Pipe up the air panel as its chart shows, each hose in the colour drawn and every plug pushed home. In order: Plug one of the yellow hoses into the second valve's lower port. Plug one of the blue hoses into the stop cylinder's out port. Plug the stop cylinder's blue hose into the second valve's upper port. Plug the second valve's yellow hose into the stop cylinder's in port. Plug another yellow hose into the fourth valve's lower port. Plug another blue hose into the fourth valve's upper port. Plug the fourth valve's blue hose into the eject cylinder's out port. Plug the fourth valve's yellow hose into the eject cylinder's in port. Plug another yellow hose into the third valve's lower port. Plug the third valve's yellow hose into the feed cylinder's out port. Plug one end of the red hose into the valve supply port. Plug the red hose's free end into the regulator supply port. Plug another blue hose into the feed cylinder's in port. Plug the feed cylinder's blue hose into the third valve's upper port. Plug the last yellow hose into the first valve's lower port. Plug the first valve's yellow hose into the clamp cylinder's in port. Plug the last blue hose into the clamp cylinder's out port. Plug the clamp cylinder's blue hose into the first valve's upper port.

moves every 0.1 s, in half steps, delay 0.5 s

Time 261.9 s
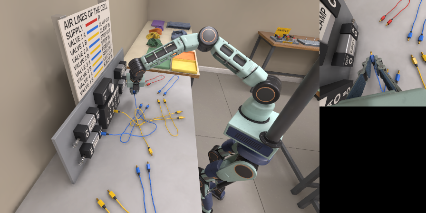C539 R469653475485585551596501527013e558560460

R508476427498442500500e538474518
R510476426500442498500e534480518
R508478427500442498500e528490519
R493484434498448500500e514504519
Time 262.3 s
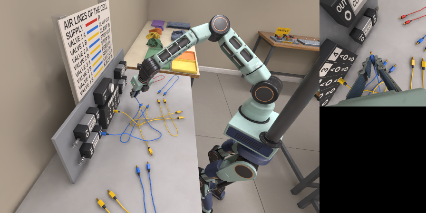C539 R471647458465585541576500565013e567549462

R476492446498456500500e496520519
R455508471498474498500e473538511
R439520493500490500500e458546503
R446520502
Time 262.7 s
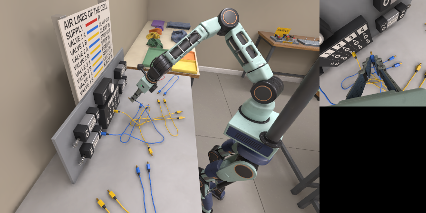C539 R473642442452585522541500591013e575543465

R462510504500500502500
R482502504
hold
hold
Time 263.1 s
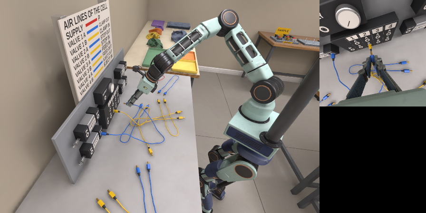C539 R468640431448585506511500599013e574546469

hold
hold
hold
hold
